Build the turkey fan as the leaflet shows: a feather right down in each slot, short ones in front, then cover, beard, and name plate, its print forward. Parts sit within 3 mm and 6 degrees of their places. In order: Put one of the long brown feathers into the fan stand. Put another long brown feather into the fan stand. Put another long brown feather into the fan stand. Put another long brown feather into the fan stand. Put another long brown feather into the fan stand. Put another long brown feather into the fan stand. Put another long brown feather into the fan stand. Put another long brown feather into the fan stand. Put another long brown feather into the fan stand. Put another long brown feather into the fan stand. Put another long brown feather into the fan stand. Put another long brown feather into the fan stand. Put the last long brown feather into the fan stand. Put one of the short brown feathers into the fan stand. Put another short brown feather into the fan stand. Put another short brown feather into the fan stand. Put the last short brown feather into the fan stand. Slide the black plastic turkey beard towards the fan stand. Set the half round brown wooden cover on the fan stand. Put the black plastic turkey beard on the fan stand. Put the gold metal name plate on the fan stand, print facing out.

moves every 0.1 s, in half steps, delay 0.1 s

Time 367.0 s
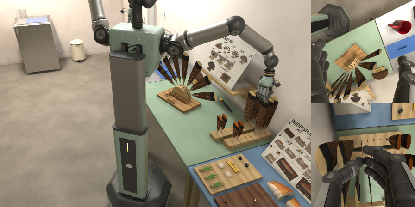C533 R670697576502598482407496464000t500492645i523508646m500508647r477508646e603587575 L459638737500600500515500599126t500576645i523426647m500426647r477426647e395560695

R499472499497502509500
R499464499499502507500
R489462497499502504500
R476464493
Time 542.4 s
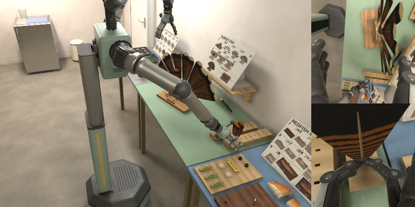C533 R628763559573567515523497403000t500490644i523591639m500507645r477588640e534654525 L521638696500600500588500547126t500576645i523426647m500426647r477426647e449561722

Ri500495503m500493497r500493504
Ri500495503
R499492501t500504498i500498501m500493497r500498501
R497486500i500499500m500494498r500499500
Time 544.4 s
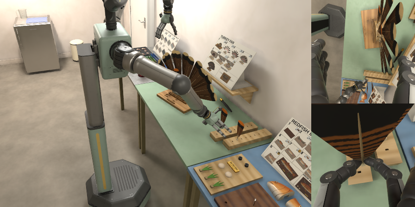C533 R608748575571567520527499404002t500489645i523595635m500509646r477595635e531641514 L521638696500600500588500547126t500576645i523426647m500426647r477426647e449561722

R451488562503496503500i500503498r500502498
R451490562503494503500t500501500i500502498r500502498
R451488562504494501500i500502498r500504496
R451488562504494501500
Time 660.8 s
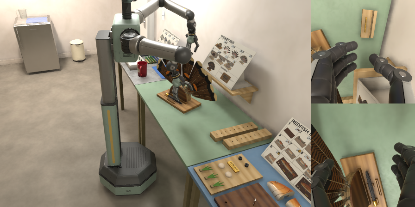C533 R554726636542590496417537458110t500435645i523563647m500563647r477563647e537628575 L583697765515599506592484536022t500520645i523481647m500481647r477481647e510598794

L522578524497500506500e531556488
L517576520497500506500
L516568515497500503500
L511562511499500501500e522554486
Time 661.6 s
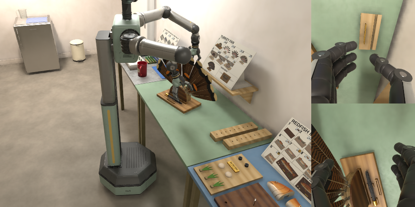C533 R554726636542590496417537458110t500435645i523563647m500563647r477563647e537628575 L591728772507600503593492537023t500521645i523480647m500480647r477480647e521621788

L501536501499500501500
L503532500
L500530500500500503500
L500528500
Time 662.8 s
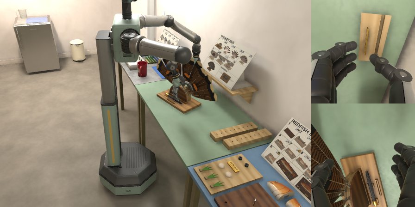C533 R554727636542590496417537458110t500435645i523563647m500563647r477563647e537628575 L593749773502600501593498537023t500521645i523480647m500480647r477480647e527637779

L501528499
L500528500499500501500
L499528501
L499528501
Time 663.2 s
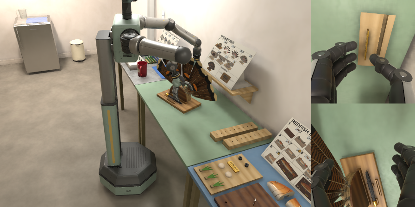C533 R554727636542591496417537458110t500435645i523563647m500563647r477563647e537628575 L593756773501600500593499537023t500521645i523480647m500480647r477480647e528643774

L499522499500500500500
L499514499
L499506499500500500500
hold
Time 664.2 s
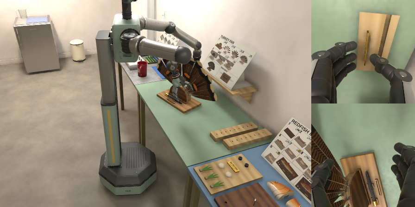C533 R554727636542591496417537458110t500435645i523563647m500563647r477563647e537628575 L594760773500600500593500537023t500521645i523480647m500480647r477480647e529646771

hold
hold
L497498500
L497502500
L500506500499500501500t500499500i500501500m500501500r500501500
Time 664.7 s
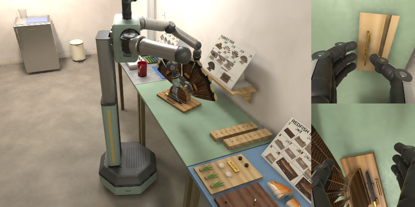C533 R554727636542591496417537458110t500435645i523563647m500563647r477563647e537628575 L594760773501600500593500537023t500521645i523480647m500480647r477480647e529647771

L500508500500500503500
L500508500
L500508503i500501500m500501500r500501500
L499508501499500501500
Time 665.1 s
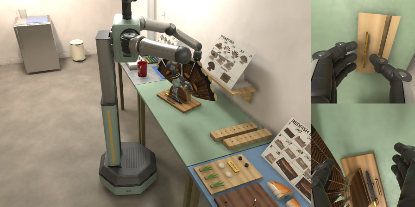C533 R554727636542591496417537458110t500435645i523563647m500563647r477563647e537628575 L595762774499600500593501537022t500520645i523481647m500481647r477481647e530649767

L499508501t500499500m500501500r500501500
L500508500i500501500
L497508500m500501500r500501500
L496508499t500498500
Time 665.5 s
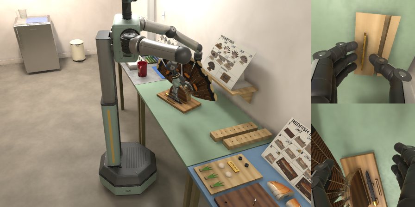C533 R554727636542591496417537458110t500435645i523563647m500563647r477563647e537628575 L595765774498600499593502537020t500520645i523482646m500482647r477482647e531654761

L496506501t500494498i500502499m500503499r500503499
L494506500t500499500i500501500m500501500r500501500
L494506500t500495498i500503499m500503499r500503499
L494506500t500501501i500500501m500500501r500500501
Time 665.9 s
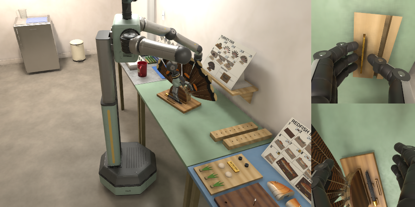C533 R554727636542591496417537458110t500435645i523563647m500563647r477563647e537628575 L596767774498600499593502537015t500517644i523483646m500484646r477484646e531657759

L496504499t500498500i500500501m500501500r500501500
L494502497t500494498i500502499m500503499r500503499
Lt500501500i500501500m500501500r500501500
hold
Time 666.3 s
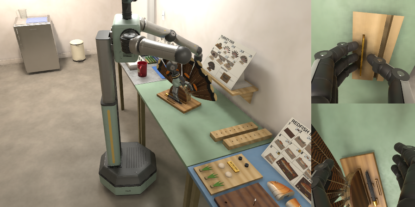C533 R554727636542591496417537458110t500435645i523563647m500563647r477563647e537628575 L596768774498600499593502537012t500515644i523484647m500485646r477485646e530659757

Lm500499501r500499501
hold
Lt500501501
hold
L490496499
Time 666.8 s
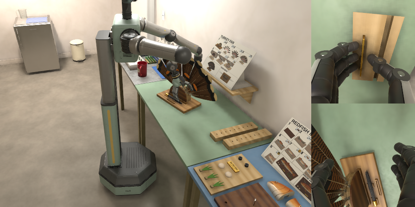C533 R554727636542591496417537458110t500435645i523563647m500563647r477563647e537628575 L596768774498600499593502537015t500517645i523484647m500485647r477485647e530659757

hold
hold
hold
Lt500498500i500502500m500502500r500502500
Li500501500r500501500
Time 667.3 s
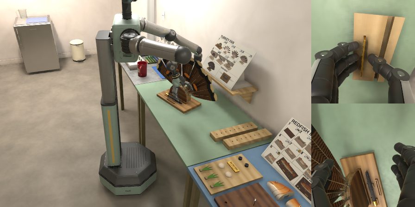C533 R554727636542591496417537458110t500435645i523563647m500563647r477563647e537628575 L596768774498600499593502537014t500517645i523485647m500485647r477485647e530658758

L493496499t500494498i500503499m500503499r500503499
Lt500499500i500501500m500501500r500501500
Lt500496498i500502499m500502499r500503499
Lt500501500i500500501m500501500r500501500
Lt500497500i500504500m500504500r500504500
Lt500497501m500504500r500504500
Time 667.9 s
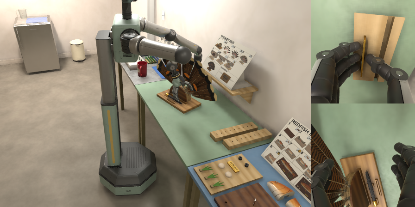C533 R554727636542591496417537458110t500435645i523563647m500563647r477563647e537628575 L595768774498600499593502537007t500513644i523487647m500488646r477488646e530658758

Li500505500m500504500r500504500
Lt500496500i500505500m500505500r500505500
Lt500496500i500505500
Lt500499500i500501500m500501500r500500499
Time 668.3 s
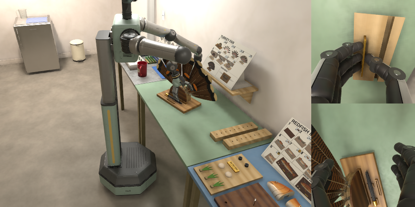C533 R554727636542591496417537458110t500435645i523563647m500563647r477563647e537628575 L595768774498600499593502537001t500510645i523492647m500492647r477492647e530658758

L493496499t500495498i500501499m500502499r500501499
Lt500491496i500503498m500503498r500504498
Lt500490495i500505498m500505498r500505498
Lm500505497
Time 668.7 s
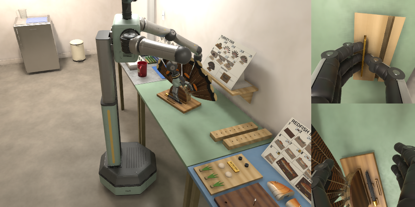C533 R554727636542591496417537458110t500435645i523563647m500563647r477563647e537628575 L595768774498600499593502537000t500509645i523492646m500492647r477492646e530658758

Lt500490496i500505498m500506498r500506498
hold
Lm500506498
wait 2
L494494500
L494490497
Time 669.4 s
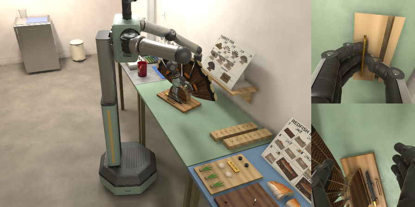C533 R554727636542591496417537458110t500435645i523563647m500563647r477563647e537628575 L595768774498600499593502537000t500509645i523493646m500493647r477492646e530658758

L494488497
L494486500
L493486502
L493484499
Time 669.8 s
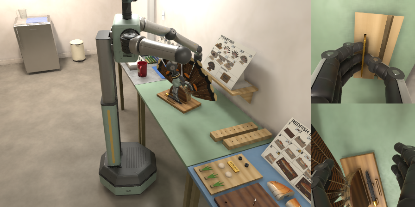C533 R554727636542591496417537458110t500435645i523563647m500563647r477563647e537628575 L596767774498600499593502537000t500509645i523493646m500493647r477492646e531656760

L493486499
L494484500
L493486499
L493486499
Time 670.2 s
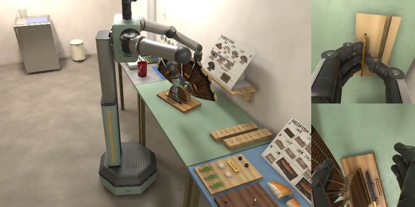C533 R554727636542591496417537458110t500435645i523563647m500563647r477563647e537628575 L595764774498600499593502537000t500509645i523493646m500493647r477493646e531653763

hold
hold
L496496499
L496496499
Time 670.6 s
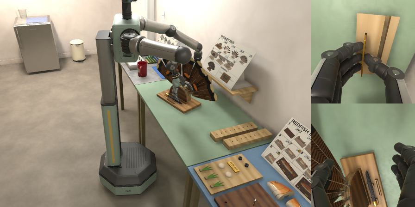C533 R554727636542591496417537458110t500435645i523563647m500563647r477563647e537628575 L595763774498600499593502537000t500509645i523493646m500493647r477493646e531652765

hold
hold
L494492500
L493486499
L493478499
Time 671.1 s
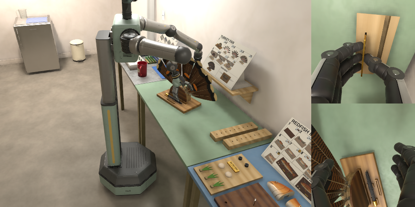C533 R554727636542591496417537458110t500435645i523563647m500563647r477563647e537628575 L595762774498600499593502537000t500509645i523493646m500493647r477493646e530650766

L491472497501500499500
L490462499
L490454499501500496500
L491446497
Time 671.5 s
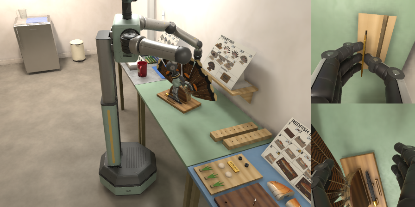C533 R554727636542591496417537458110t500435645i523563647m500563647r477563647e537628575 L594757774499600500593501537000t500509645i523493646m500493647r477493646e530645771

L489440497501500496500
L489434495501500496500
L487426496501500496500
L486418495501500496500
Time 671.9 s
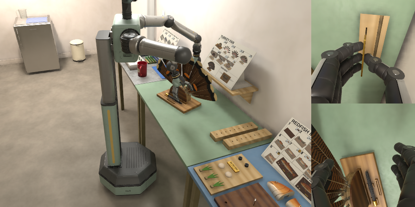C533 R554727636542591496417537458110t500435645i523563647m500563647r477563647e537628575 L593743773503600501593497537000t500509645i523493646m500493647r477493646e525632783

L484414493503500494500
L483416489503500494500
L480416486503500494500
L477416483503500494500
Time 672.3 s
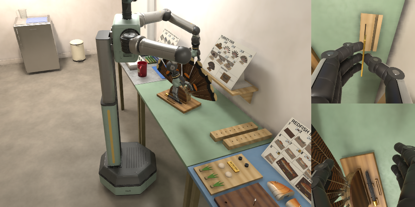C533 R554727636542591496417537458110t500435645i523563647m500563647r477563647e537628575 L590725772508600503593491537000t500509645i523493646m500493647r477493646e518621791

L474418481501500493500
L474418481503500494500
L476418482503500494500
L476418479503500494500e480448506
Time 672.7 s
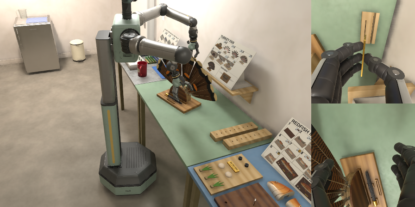C533 R554727636542591496417537458110t500435645i523563647m500563647r477563647e537628575 L586709769513599505592486536000t500509645i523493646m500493647r477493646e513615796

L474418478503500494500e480440500
L473418476503500494500e480438497
L470418476503500494500e477442498
L468422472501500496500e477440492
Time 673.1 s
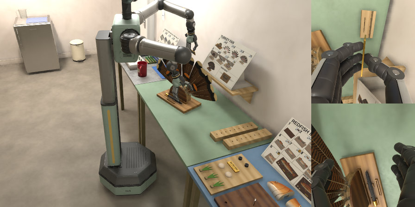C533 R554726636542591496417537458110t500435645i523563647m500563647r477563647e537628575 L580689764519598507591480536000t500509645i523493646m500493647r477493646e506600798

L464426468501500496500e477442489
L458432460501500496500e479440485
L454442453503500497500m500507497
L451450447503500497500e488462483
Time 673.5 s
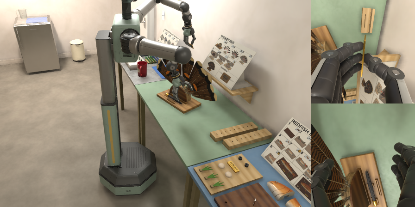C533 R554726636542590496417537458110t500435645i523563647m500563647r477563647e537628575 L572674756522597508590476536000t500509645i523493646m500493647r477493646e501588796

L448458444e487458479
L450464446500500497500e487452473
L451470447
L455474451e495466476
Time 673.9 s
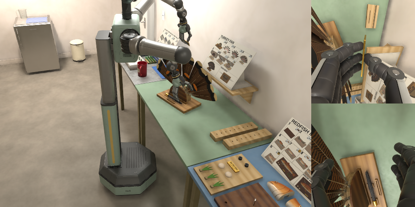C533 R554726636542591496417537458110t500435645i523563647m500563647r477563647e537628575 L563666746524596509590474536000t500509645i523493646m500493647r477493646e498581793

L461476457e491460469
L465478461500502500500
L468482467
L474486475500500500500
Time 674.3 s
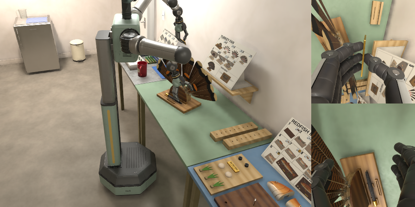C533 R554727636542591496417537458110t500435645i523563647m500563647r477563647e537628575 L555661736525596510590473535000t500509645i523493646m500493647r477493646e495573788

L479488482
L484490485
L489492489
L491496494
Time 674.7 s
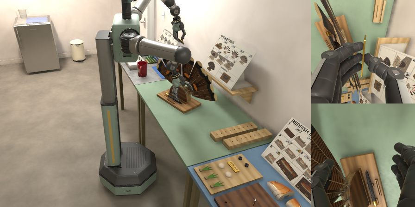C533 R554727636542591496417537458110t500435645i523563647m500563647r477563647e537628575 L550659731525596510590473535000t500509645i523493646m500493647r477493646e495570785

hold
hold
hold
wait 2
L501500499
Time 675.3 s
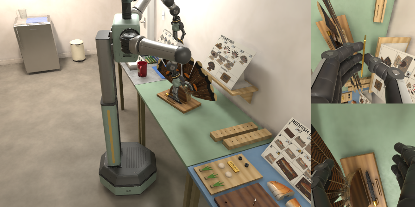C533 R554727636542591496417537458110t500435645i523563647m500563647r477563647e537628575 L550659731525596510590473535000t500509645i523493646m500493647r477493646e495570785

hold
L500500500501500499500
hold
hold
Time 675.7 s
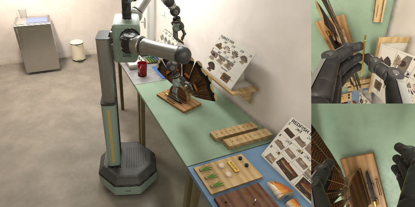C533 R554727636542591496417537458110t500435645i523563647m500563647r477563647e537628575 L551659731525596510590473535000t500509645i523493646m500493647r477493646e495570785

hold
B497496506
B489486519
B480473535
B473463548
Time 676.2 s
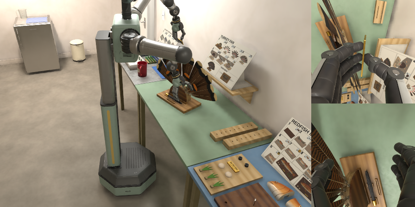C533 R554727637542591497418537456110t500435645i523563647m500563647r477563647e538628575 L549660732525596510589473537000t500509645i523493646m500493647r477493646e491570783

B469457556
B467454559
B468455557
B473462549
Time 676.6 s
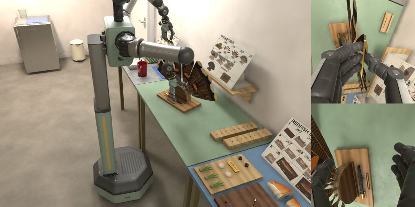C533 R545726635543590505428537442110t500435645i523563647m500563647r477563647e543628572 L522658727523596515580472553000t500509645i523493646m500493647r477493646e455570767

B481473536
B489485521
hold
hold
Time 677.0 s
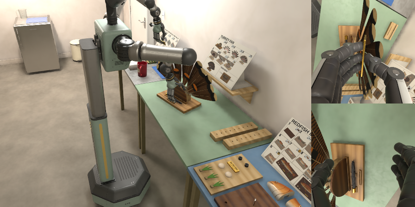C533 R543727634542590509433537436110t500435645i523563647m500563647r477563647e545628572 L512659723521596518575472560000t500509645i523493646m500493647r477493646e443571760

hold
hold
hold
hold
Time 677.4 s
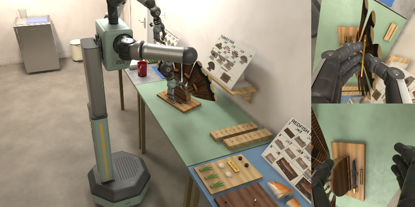C533 R543727636542591509433537436110t500435645i523563647m500563647r477563647e545628572 L512659726521596517575473560000t500509645i523493646m500493647r477493646e443570760

hold
hold
hold
hold
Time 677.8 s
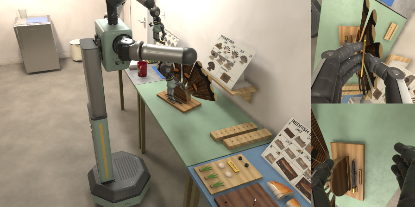C533 R543726635542590509433537436110t500435645i523563647m500563647r477563647e545628572 L512659724521596517575472560000t500509645i523493646m500493647r477493646e444570760

L497504494
L497508486
L501516476
L504522467499500501500
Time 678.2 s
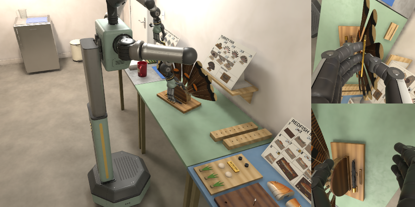C533 R543727635542591509433537436110t500435645i523563647m500563647r477563647e545628572 L512660724521596517575473560000t500509645i523493646m500493647r477493646e445570760

L505530460
L508538455497500503500
L508544446
L508550438497500503500
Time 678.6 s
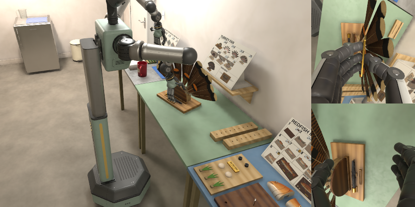C533 R543727635542591509433537436110t500435645i523563647m500563647r477563647e545628572 L514667716520597516576474560000t500509645i523493646m500493647r477493646e453571756

L509554433e570516457
L509558433496498501500
L510562435494498503500
L513564443496500504500
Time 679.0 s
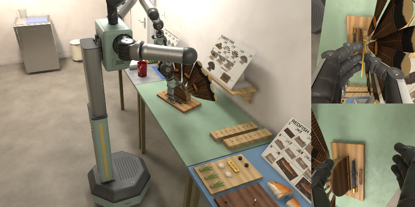C533 R543727635542591509433537436110t500435645i523563647m500563647r477563647e545628572 L517681700518597514576477561000t500509645i523493646m500493647r477493646e472577745

L515570453496502504500e562540459
L516574460496500504500
L518576467493500504500
L517582474493500507500
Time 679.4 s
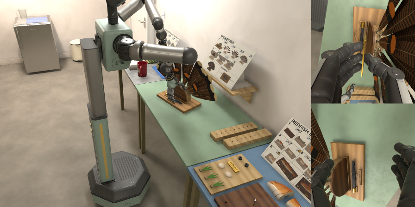C533 R543727635542591509433537436110t500435645i523563647m500563647r477563647e545628572 L521696690513598512577482562000t500509645i523493646m500493647r477493646e485587737

L518584481493500507500
L521582487493500507500e534562485
L521584490493500507500
L521584490493500507500
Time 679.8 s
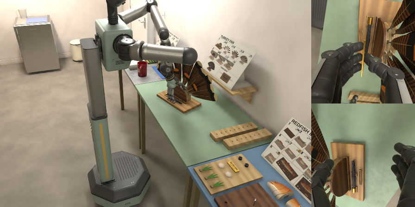C533 R543727635542591509433537436110t500435645i523563647m500563647r477563647e545628572 L526715686507600507577490563000t500509645i523493646m500493647r477493646e493601733

L518582490492500506500
L518584490492500506500
L518584490493500507500e521566478
L517580491493500507500i500504498m500508496r500505498
